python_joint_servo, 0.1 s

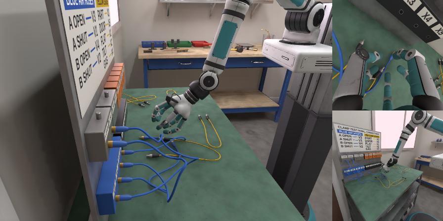R joints -30 57 103 41 -27 89, 661 260 89, 69 5 -72, -16 -96 -22, 50, tips 0 -33 147, 31 -10 146, 19 27 147, -20 27 147, -31 -10 147. Torso joints 850. Base. Camera 638 1001 520, 1 -90 -45, -100 -1 1
arm.servo_j([-0.524, 0.988, 1.805, 0.724, -0.478, 1.558])
arm.gripper.move(0.050)
arm.move_thumb(0.000, -0.033, 0.147)
arm.move_index(0.031, -0.010, 0.146)
arm.move_middle(0.019, 0.027, 0.147)
arm.move_ring(-0.020, 0.027, 0.147)
arm.move_little(-0.031, -0.010, 0.147)
torso.move(0.850)
base.move(0.000, 0.000, 0.000)

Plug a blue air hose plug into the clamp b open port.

arm.servo_j([-0.477, 0.983, 1.841, 0.650, -0.467, 1.602])
arm.move_middle(0.019, 0.026, 0.147)
arm.move_ring(-0.019, 0.026, 0.147)
